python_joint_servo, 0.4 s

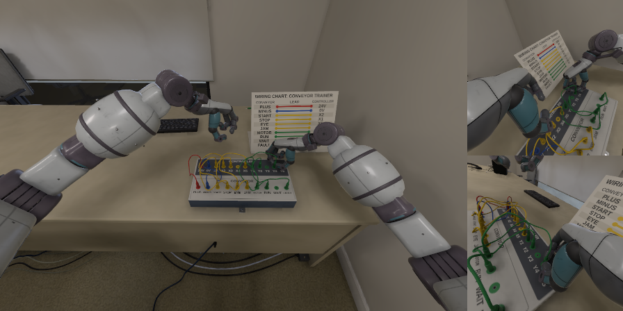R joints 59 38 -27 96 74 -72 -9, 730 -180 62, -20 29 -94, 76 65 3, 0, tips 24 42 134, 27 69 136, 9 56 78. L joints 87 38 -53 105 72 -69 27, 730 20 225, -20 -28 -94, -82 57 1, 13, tips 24 -35 133, 26 -81 135, 9 -54 93. Torso joints 415. Base. Head 0 45. Camera 225 0 630, 71 0 -71, 0 -100 0
right.servo_j([1.038, 0.672, -0.472, 1.672, 1.294, -1.251, -0.149])
right.gripper.move(0.000)
right.move_thumb(0.024, 0.042, 0.134)
right.move_index(0.027, 0.069, 0.136)
right.move_middle(0.009, 0.056, 0.078)
left.servo_j([1.516, 0.669, -0.924, 1.834, 1.255, -1.211, 0.472])
left.gripper.move(0.013)
left.move_thumb(0.024, -0.035, 0.133)
left.move_index(0.026, -0.081, 0.135)
left.move_middle(0.009, -0.054, 0.093)
torso.move(0.415)
base.move(0.000, 0.000, 0.000)
head.move(-0.001, 0.787)

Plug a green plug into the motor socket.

right.servo_j([1.046, 0.678, -0.467, 1.671, 1.304, -1.261, -0.151])
right.gripper.move(0.005)
right.move_thumb(0.024, 0.038, 0.134)
right.move_index(0.027, 0.074, 0.136)
right.move_middle(0.009, 0.056, 0.079)
left.servo_j([1.620, 0.744, -0.903, 1.876, 1.226, -1.336, 0.467])
left.move_index(0.025, -0.082, 0.135)
